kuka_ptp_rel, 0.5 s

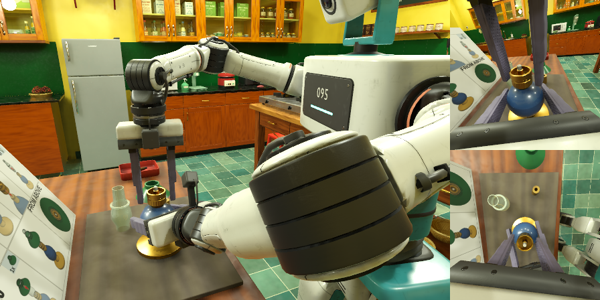R joints 108 15 -105 82 -72 82 148, 493 -46 139, 0 0 -100, -100 -9 0, 58. L joints 91 31 -126 108 -45 -23 -47, 503 -63 77, 46 -82 -34, -87 -50 0, 85. Torso joints 370. Base. Camera 414 558 435, -12 -94 -31, -99 13 -1

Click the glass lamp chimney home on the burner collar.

R: PTP_REL {A1 2.33, A2 0.09, A3 3.74, A4 -2.02, A5 1.56, A6 5.24, A7 -17.24}
R: GRIP(73.7)
L: GRIP(76.0)
